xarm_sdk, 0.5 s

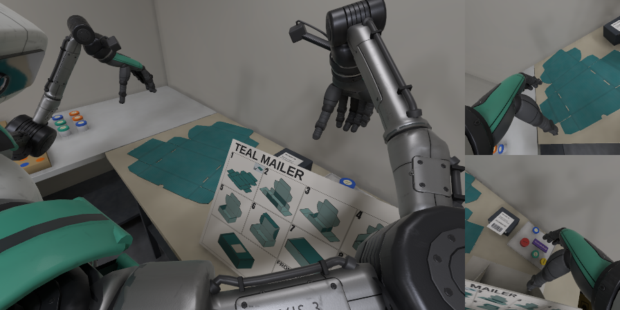R 572 -275 323, -16 9 -98, 97 -19 -17, 96, tips 15 -12 123, 21 106 124, 4 106 125, -13 107 122, -28 105 102. L 508 312 299, -1 0 -100, -100 0 1, 96, tips 15 12 123, 21 -106 124, 4 -106 125, -13 -107 122, -28 -104 102. Base. Camera 77 -376 576, 66 49 -57, 58 -81 -2
right.set_servo_cartesian([571.9, -275.2, 322.9, -170.1, -3.0, 78.4])
right.set_gripper_position(850)
right.move_thumb(15.1, -12.3, 123.0)
right.move_index(21.1, 105.7, 124.2)
right.move_middle(4.0, 106.5, 125.3)
right.move_ring(-12.5, 106.9, 121.6)
right.move_little(-28.1, 104.6, 102.1)
left.set_servo_cartesian([508.1, 312.0, 299.2, 179.7, 0.0, -90.0])
left.set_gripper_position(850)
left.move_thumb(15.0, 12.0, 123.1)
left.move_index(21.1, -105.7, 124.2)
left.move_middle(4.0, -106.2, 125.3)
left.move_ring(-12.6, -106.9, 121.5)
left.move_little(-28.1, -104.4, 102.2)
base.move(0.0, 0.0, 0.0)

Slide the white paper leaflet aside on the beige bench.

right.set_servo_cartesian([539.0, -299.4, 326.5, -161.8, 0.1, 73.5])
right.move_thumb(15.0, -12.3, 123.0)
right.move_index(21.1, 105.6, 124.2)
right.move_middle(3.9, 106.3, 125.3)
right.move_ring(-12.6, 106.7, 121.6)
right.move_little(-28.2, 104.3, 102.2)
left.set_servo_cartesian([508.0, 312.2, 299.0, 179.7, 0.0, -90.0])
